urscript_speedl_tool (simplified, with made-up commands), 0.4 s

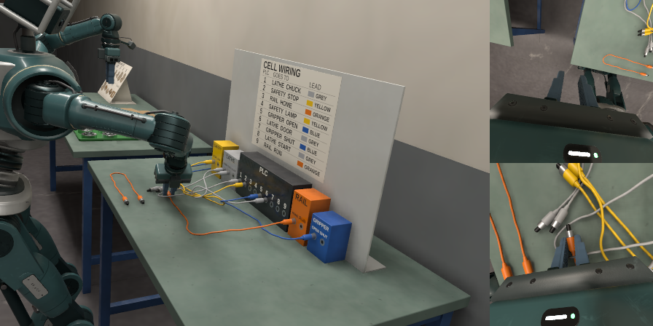R -190 557 1389, -17 87 46, 94 0 35, 13. L -484 258 1716, 0 100 0, 47 0 -88, 28. Base. Camera 572, 3 29 96, 99 -11 0

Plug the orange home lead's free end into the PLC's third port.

right: speedl(in_tool([0.035, 0.003, -0.063, -0.09, 0.00, 0.14]), a=5)
right: rq_move(255)
left: speedl(in_tool([0.000, 0.000, 0.000, 0.00, 0.00, 0.00]), a=5)
left: rq_move(190)
set_base([0.000, 0.000, 0.000])
